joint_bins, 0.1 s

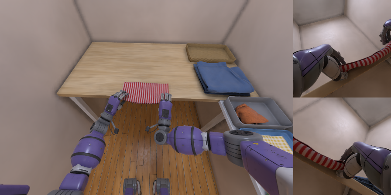R joints 58 26 -96 83 -70 -94 121, 511 -99 813, 92 -15 -37, 37 -6 93, 23, tips 15 27 124, 21 66 126, 4 65 125, -12 66 122. L joints 20 9 -2 79 -34 41 43, 521 125 813, 82 -44 -38, -33 18 -93, 22, tips 15 -28 124, 24 -65 126, 6 -65 125, -10 -41 66. Torso joints 440. Base. Head 0 54. Camera 155 0 1314, 58 0 -81, 0 -100 0

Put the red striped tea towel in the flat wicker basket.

128 128 128 129 128 128 128 44 128 125 128 128 126 128 128 125 128 128 125 128 127 128 128 129 128 128 128 39 128 130 128 128 130 128 128 131 128 128 128 128 128 128 128 128 128 128
